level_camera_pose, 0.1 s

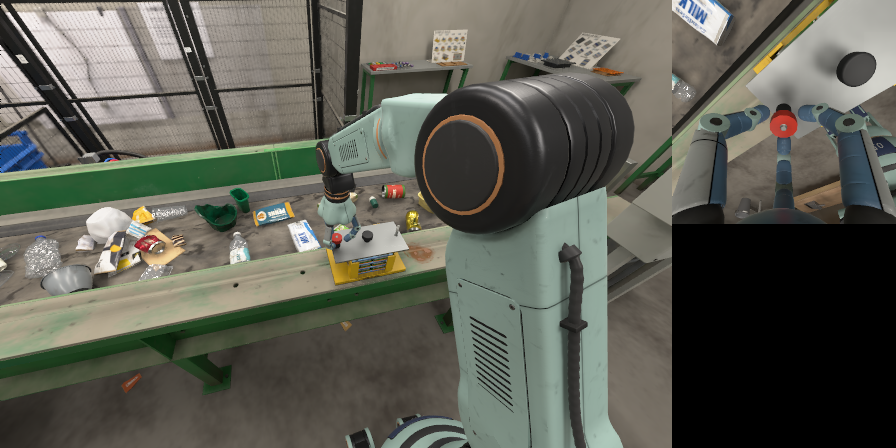R 2 508 447, 0 100 0, 56 0 -83, 38, tips 0 -27 146, 23 14 146, -23 13 146. Base. Camera 639, 0 71 70, 100 0 0
R501627362500600500556500417038t500500500i500500500m500500500 B500500500

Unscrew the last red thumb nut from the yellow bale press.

R501627362500600500558500418030t500504500i497498500m504498500
